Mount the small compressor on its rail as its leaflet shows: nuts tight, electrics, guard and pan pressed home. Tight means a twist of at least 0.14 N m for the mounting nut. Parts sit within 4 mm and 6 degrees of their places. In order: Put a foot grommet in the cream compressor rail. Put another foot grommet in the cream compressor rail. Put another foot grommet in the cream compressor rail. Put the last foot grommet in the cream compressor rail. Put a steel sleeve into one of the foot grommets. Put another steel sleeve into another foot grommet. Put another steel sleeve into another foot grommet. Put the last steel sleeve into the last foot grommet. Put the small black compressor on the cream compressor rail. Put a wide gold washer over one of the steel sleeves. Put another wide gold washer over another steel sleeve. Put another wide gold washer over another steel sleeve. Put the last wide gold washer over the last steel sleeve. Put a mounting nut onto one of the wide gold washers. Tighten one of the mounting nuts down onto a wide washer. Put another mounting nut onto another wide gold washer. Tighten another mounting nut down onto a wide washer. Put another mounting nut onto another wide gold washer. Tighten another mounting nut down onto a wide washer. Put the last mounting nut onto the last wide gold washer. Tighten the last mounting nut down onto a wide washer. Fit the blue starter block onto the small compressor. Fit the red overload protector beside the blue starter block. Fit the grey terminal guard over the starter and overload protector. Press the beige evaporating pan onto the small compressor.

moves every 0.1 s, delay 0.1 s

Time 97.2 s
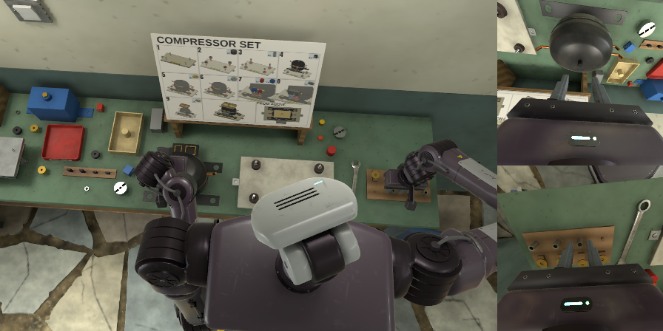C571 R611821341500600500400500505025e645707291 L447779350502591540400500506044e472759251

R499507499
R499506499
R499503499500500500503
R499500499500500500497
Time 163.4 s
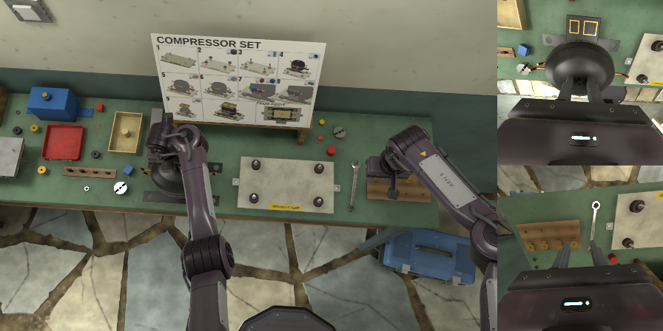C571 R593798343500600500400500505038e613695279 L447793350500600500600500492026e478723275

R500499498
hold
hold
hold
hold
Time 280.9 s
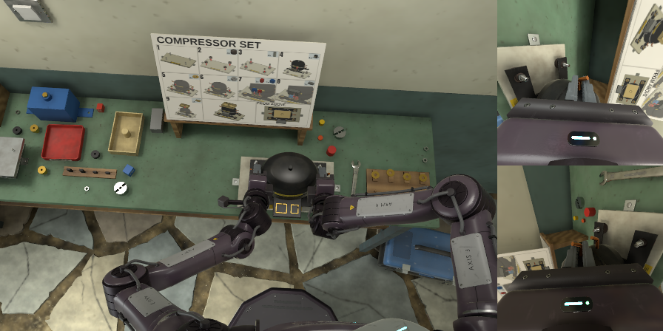C571 R552797349508556582504583444008e601697299 L505799352503558582508418557008e437731261

hold
hold
hold
hold
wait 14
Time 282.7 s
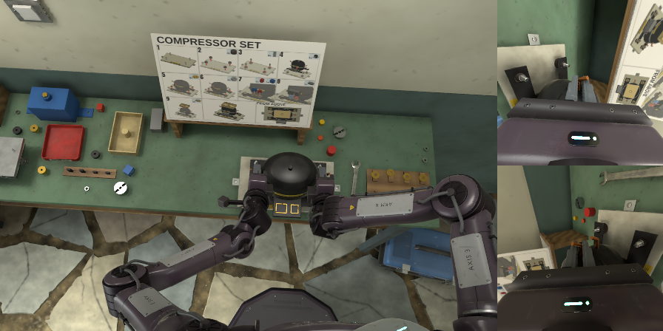C571 R552797349508556583504583444008e601697299 L505799352503558582508418557008e437731261

hold
hold
hold
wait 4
R504508495
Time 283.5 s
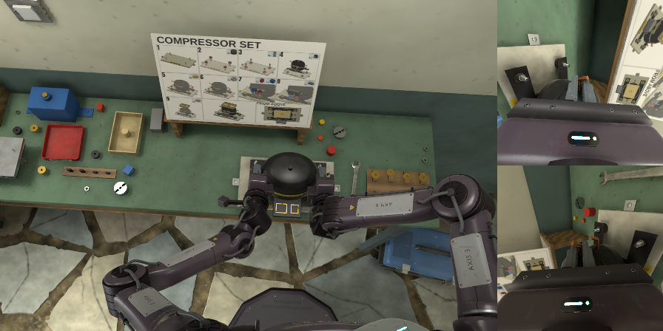C571 R552797349508556583504583444008e601697299 L505799352503558582508418557008e437731261

R504505495 L499499496
R503502495
R503499495 L499498496
R503497495 L499497496
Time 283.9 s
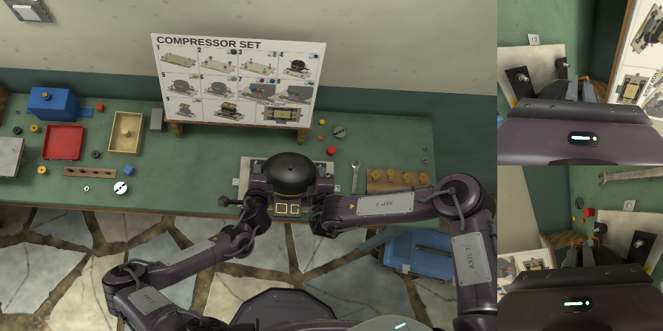C571 R552797349509557582503582443008e602697299 L505799352504558581508419557008e436731260

R503495495 L498496496
R503494496500501504500
hold
L498496496
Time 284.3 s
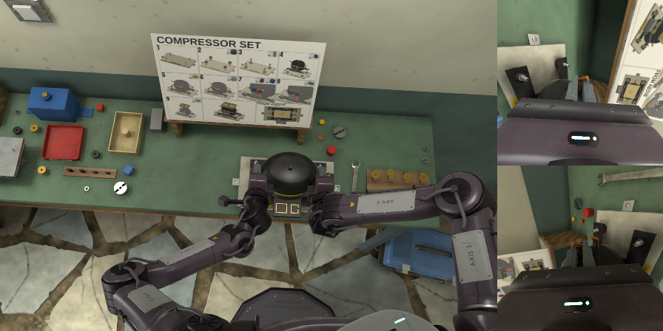C571 R553798349509558581503581441008e603697299 L505799352503558581509419558008e436731260

R502495497
hold
R503496497 L498497496
R503497498
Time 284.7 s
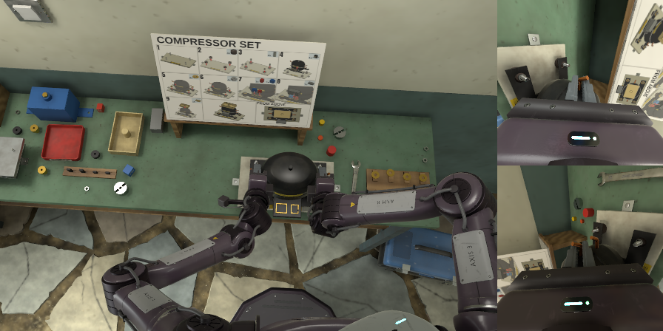C571 R553798349509558581503581441008e603697299 L505799352503558581509419558008e436731260

R503498498
R503498497
R503499496 L499498497
R503499495
L499498498
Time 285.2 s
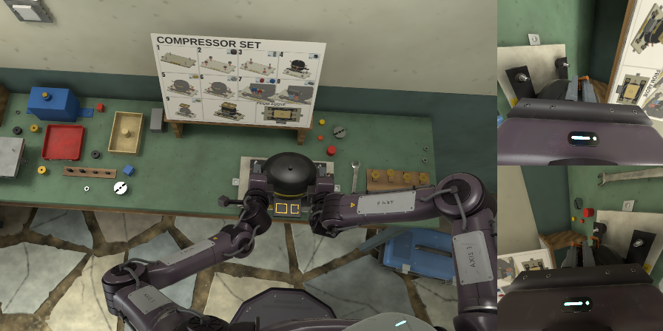C571 R553798349509558581503581442008e603697299 L505799352503558581508419558008e436731260

R503500495
R503501496 L498499497
R503501497 L498499496
R503501498
R503502497
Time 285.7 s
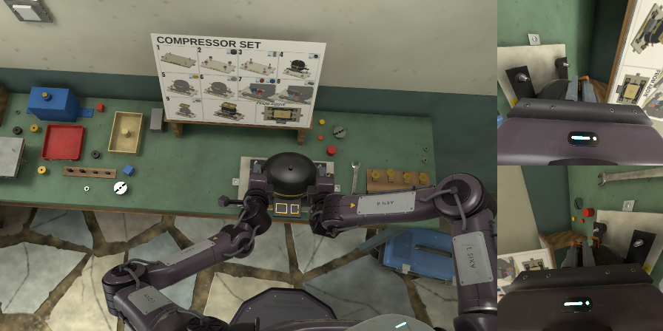C571 R553798349508558581503581442008e603697299 L505799352503558581508419558008e436731260

R503502496 L498499497
R503503495 L498500498
R503504494
R503504495
R503505496 L498500497
R503506498 L498501496
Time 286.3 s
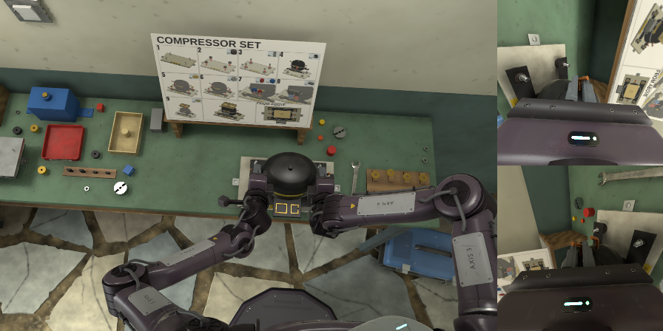C571 R553798349508557582503582442008e602697299 L505799352504558581508419558008e437731260

R503507499 L498501495
hold
R504508497 L498502496
R504509497
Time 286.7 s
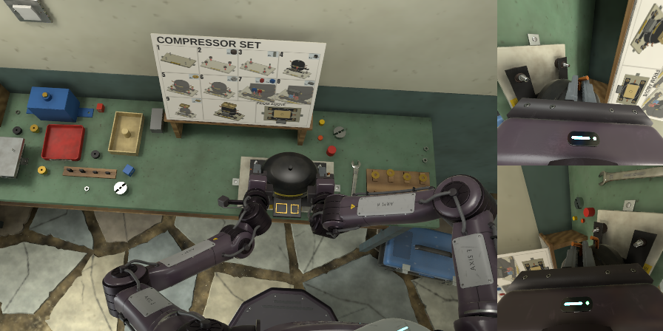C571 R552798349508557582504582442008e602697299 L505799352504558582508419557008e437731261

R504509496
hold
hold
hold
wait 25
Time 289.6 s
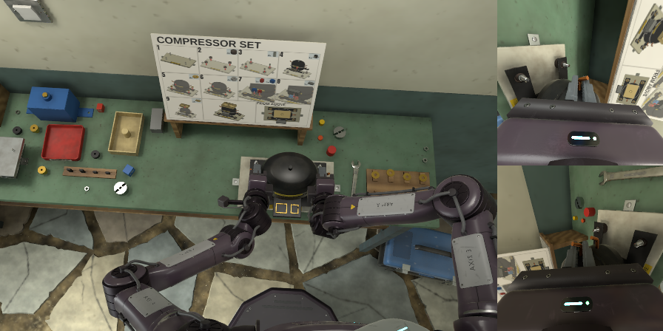C571 R552797349508557582504582443008e602697299 L505799352504558582508418557008e437731261

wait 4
R504508496 L498501497
R503506496 L498500497
R503504496
R503502497
R503501498 L498499496
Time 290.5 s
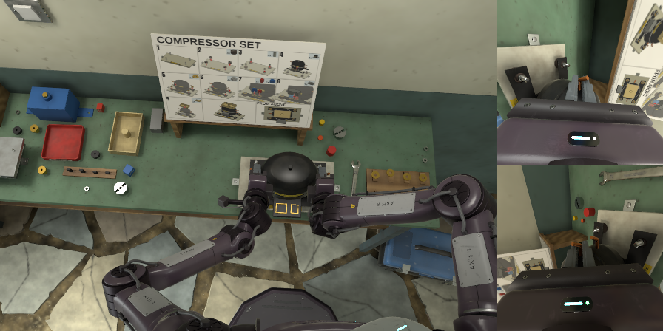C571 R552797349508557582504582443008e602697299 L505799352504558582509419557008e437731260

R504501499
R504501500 L499499496
R504501501
R504501502
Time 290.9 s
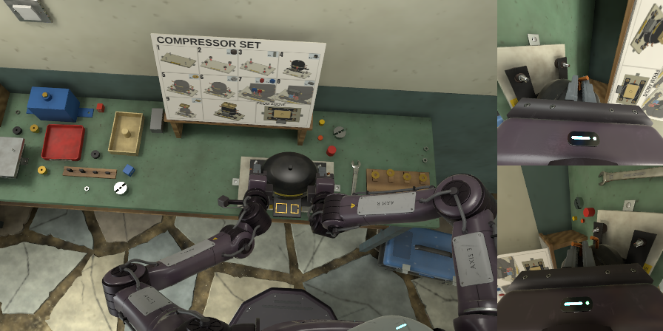C571 R552798349508558581504581442008e603697299 L505799352503558582508419557008e437731260

hold
R504501503
hold
R504502503
hold
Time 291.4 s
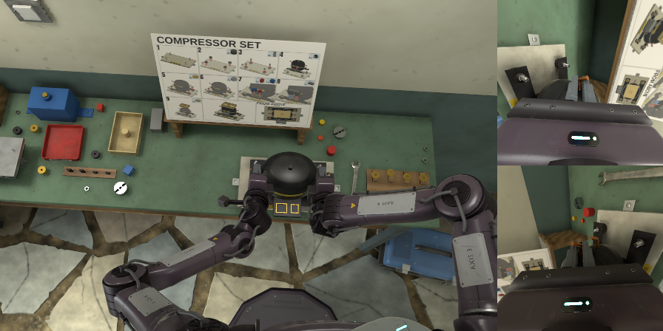C571 R552798349508558581504581442008e603697299 L505799352503558582508419557008e437731261

R505503503
hold
hold
hold
hold
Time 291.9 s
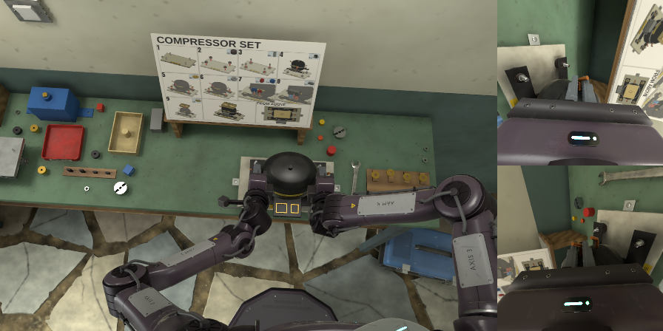C571 R552798349508558581504581442008e602697299 L505799352503558582508419557008e437731261

hold
hold
hold
hold
hold
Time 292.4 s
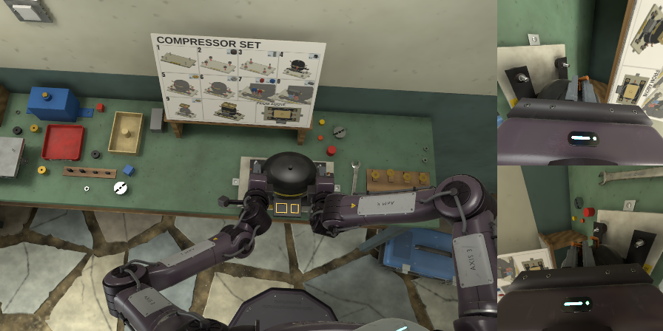C571 R552798349508558581504581442008e602697299 L505799352503558582508419557008e437732261

hold
hold
hold
hold
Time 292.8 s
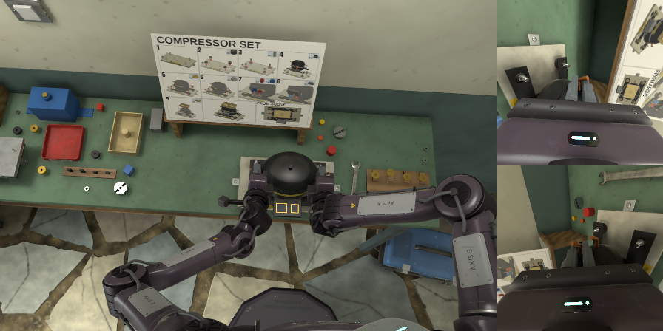C571 R552798349508558581504581442008e602697299 L505799352503558581508419557008e437731261

hold
hold
R504502501
hold
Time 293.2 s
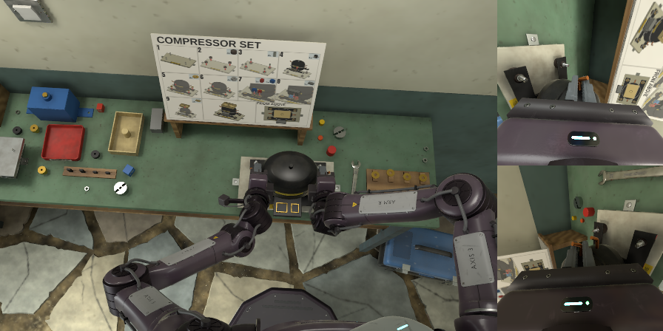C571 R553798350507559581503581441008e603696299 L506799352503558581509419558008e437731261

hold
hold
hold
hold
hold
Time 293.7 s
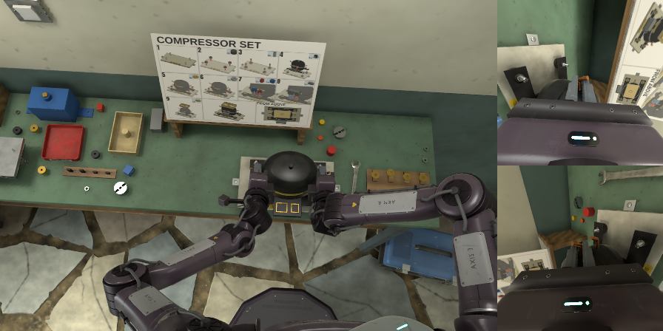C571 R553798350507558581503581441008e603696299 L505799352503558581509419558008e437731261

hold
hold
hold
hold
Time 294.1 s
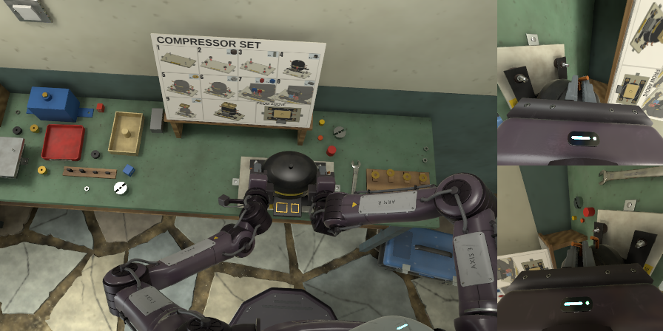C571 R553798350507558581503581441008e603696299 L505799352503558581509419557008e437731261

hold
hold
hold
hold
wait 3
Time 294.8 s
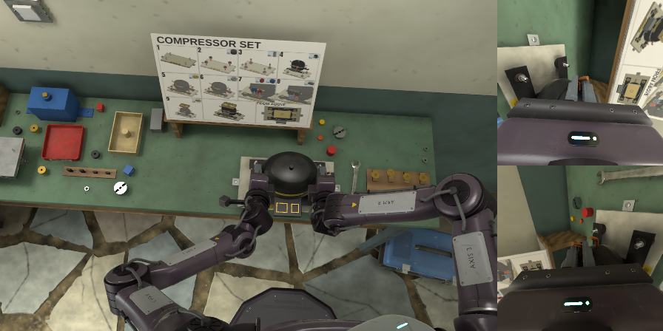C571 R553799350507559581502581441008e602697299 L506799352503558581510419557008e437732261

R503498499 L498499496
R503499498 L498500496
R503500497
R502501496 L497501496
R502503495
R502504495
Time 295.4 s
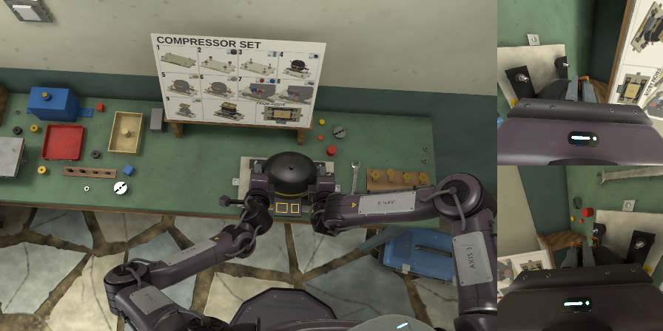C571 R553799350507558581503581442008e602697299 L506799352503558581510419557008e437731261

R502506494 L497502496
R502507494
R502508493 L497503496
R502509493
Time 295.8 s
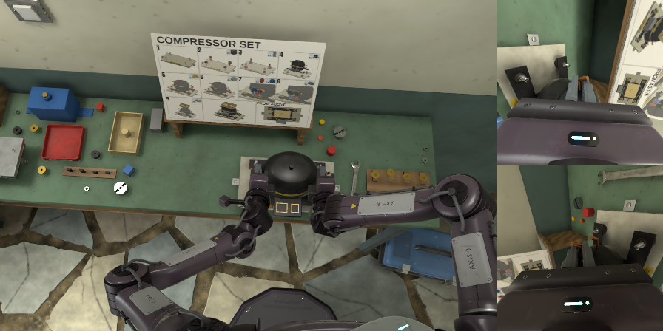C571 R553799350507557582503582443008e602697299 L506799352503558582510419557008e437732261

L497504496
hold
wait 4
R502510493
hold
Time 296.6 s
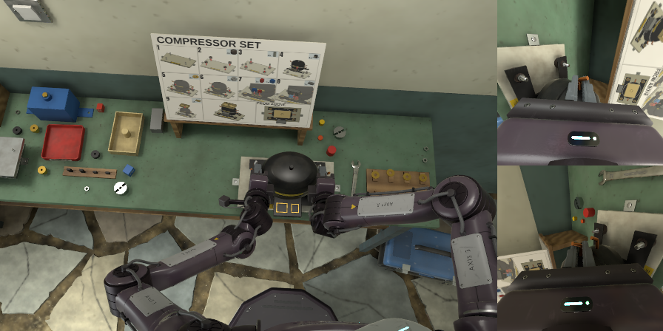C571 R553799350508556582503582443008e601697299 L506799352503557582510418557008e437732261

hold
hold
hold
hold
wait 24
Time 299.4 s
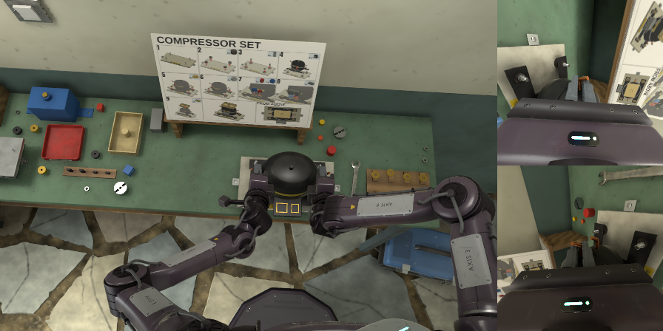C571 R553799350508556582503583444008e601698299 L506799352503557582510418557008e437732261

hold
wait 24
R503509492 L499505494
R504509492498501503515 L500510494499499498514
R505509492498501503514 L500511493
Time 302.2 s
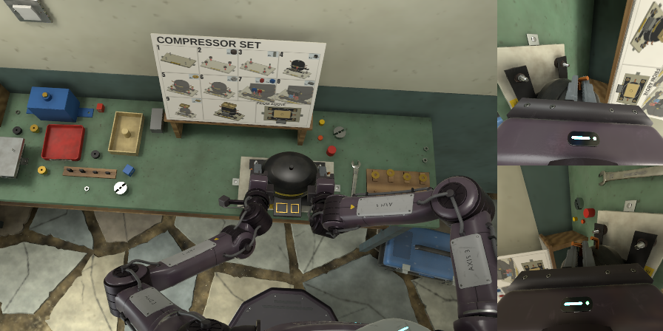C571 R553799350508556582503583444008e601698299 L506799352503557582510418557008e437732261

hold
R504509492
hold
hold
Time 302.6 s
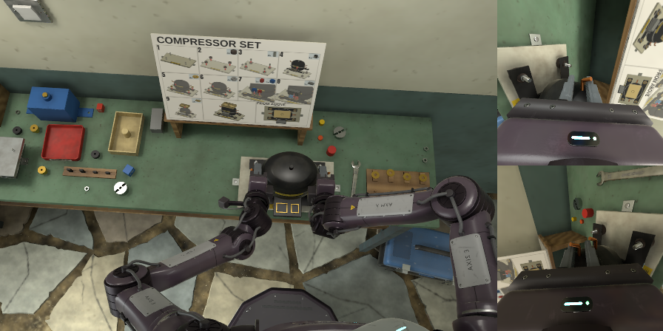C571 R553800350508556582501582443022e602698299 L506801351503557582508418557022e438732260

R504505493 L500504495
R503502490e499499500 L500502492
R503499485 L500500488
R503492475 L500494480
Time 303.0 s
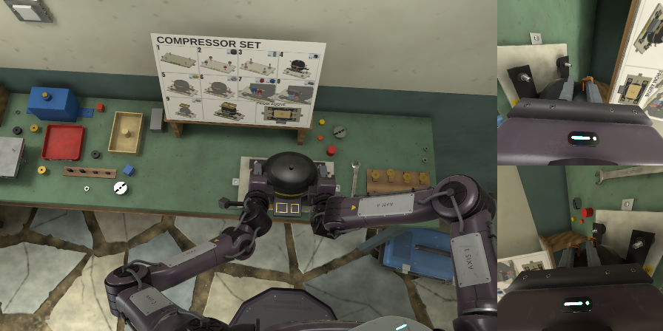C571 R553799349507557582500582443022e602697299 L506800351503557582508418557022e437732260

R505486467498499499500 L501488472500501501500
R511486465498496497500 L502486467499502503500e489493497
R518489466497494495500 L503487469499503504500
R523493473496491493500 L508491475499506506500
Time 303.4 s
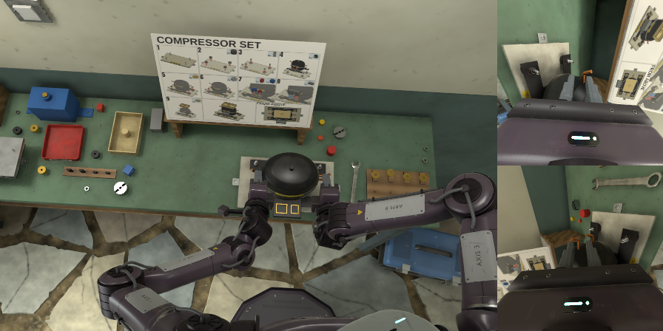C571 R556793337506558581505581441022e611694298 L506795341504558581511419557022e433729258

R527498480495490492500e500468505 L511495480498508508500
R523499486496492493500 L510497487498507507500
R518498488497494494500 L508498490498506506500
R516499486496494495500e515488497 L507498489499505505500
